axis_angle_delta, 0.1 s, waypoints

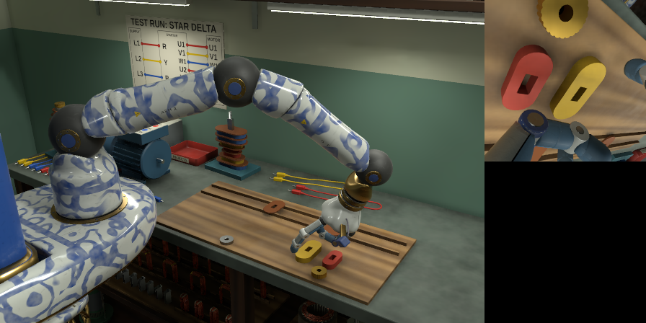R 386 -383 41, 0 46 -89, 0 89 46, 92, tips 0 27 100, 59 34 147, -58 34 146. Base. Camera -528 -857 693, 73 55 -39, 59 -81 -3

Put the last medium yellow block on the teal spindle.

position: -0.2 -0.1 -1.2; rotation: -0.21 0.68 -0.70 0.3; gripper: 9.2; thumb: 0.0 0.1 0.1; index: 0.0 0.0 0.0; middle: 0.1 0.0 0.0
base: 0.0 0.0 0.0
